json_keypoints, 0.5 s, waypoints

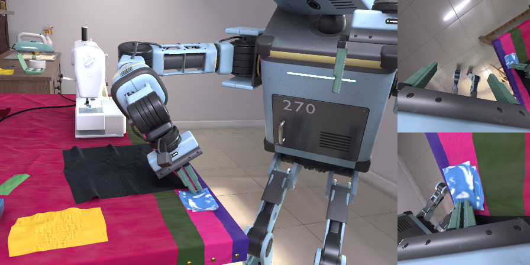R 473 -200 19, -34 41 -85, 54 -65 -53, 5. L 505 127 296, 0 0 -100, 0 -100 0, 110. Camera 1134 108 375, -87 -40 -29, -44 89 7
{"right": {"points": [514.3, -249.2, 120.6, 466.7, -192.0, 25.7, 480.0, -207.9, 12.6]}, "left": {"points": [505.0, 126.7, 416.2, 505.1, 61.6, 296.2, 505.0, 191.6, 296.1]}}

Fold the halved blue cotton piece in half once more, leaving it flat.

{"right": {"points": [527.6, -248.0, 118.4, 473.6, -195.2, 24.2, 490.0, -211.5, 9.6]}, "left": {"points": [505.7, 126.3, 415.9, 505.7, 61.2, 295.9, 505.7, 191.2, 295.9]}}
